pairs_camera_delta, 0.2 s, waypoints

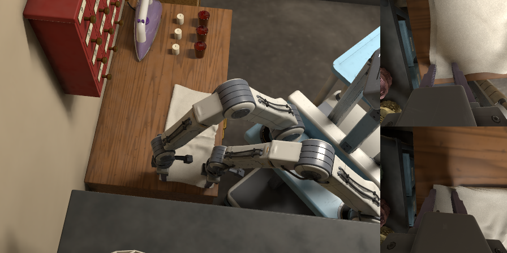R -91 170 1497, -3 43 90, 11 -90 43, 30. L 63 192 1490, -13 39 91, 10 -91 40, 32. Camera 1440, 2 -43 -90

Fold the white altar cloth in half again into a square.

R: position x=+0 y=+1 z=+3 rotation rx=-0.3 ry=+0.0 rz=-0.6 grip=-4 | L: position x=-1 y=+1 z=+3 rotation rx=+0.1 ry=+0.2 rz=+0.0 grip=-4
